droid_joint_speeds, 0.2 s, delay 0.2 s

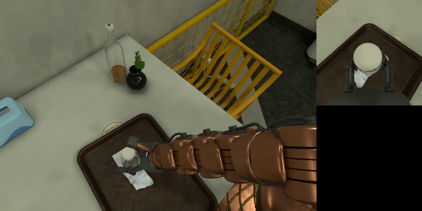R joints -36 9 -13 33 -12 -9 36, 533 373 85, 61 43 -67, 57 -82 0, 52. Torso joints 505. Camera 349 450 718, 35 -38 -86, -70 -71 4

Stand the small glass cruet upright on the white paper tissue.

[0.01, 0.02, -0.03, 0.01, 0.06, -0.03, 0.00, 0.55, 0.000]
